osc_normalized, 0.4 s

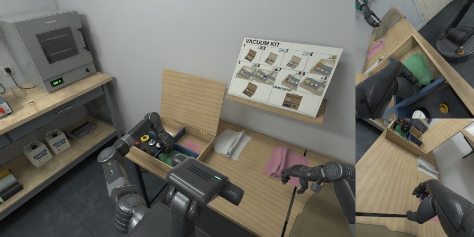R 580 -206 123, 0 -1 -100, 34 94 -1, 47, tips 15 16 124, 21 78 126, 4 78 125, -13 79 122, -27 81 109. L 479 434 55, 0 10 -99, 0 99 10, 0, tips 14 -36 125, 20 -50 125, 4 -50 126, -13 -47 122, -27 -49 109. Base. Camera -95 -133 903, 62 50 -60, 59 -81 -6

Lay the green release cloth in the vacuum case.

[0.000, 0.000, 0.000, 0.000, 0.000, 0.000, 0.02, 0.000, 0.000, 0.000, 0.000, 0.000, 0.000, 0.000, 0.000, 0.000, 0.000, 0.000, 0.000, 0.000, 0.000, 0.000, -0.002, -0.024, -0.050, 0.000, 0.000, 0.000, 1.00, 0.000, 0.000, 0.000, 0.000, 0.000, 0.000, 0.000, 0.000, 0.000, 0.000, 0.000, 0.000, 0.000, 0.000, 0.000, 0.000, 0.000, 0.000]
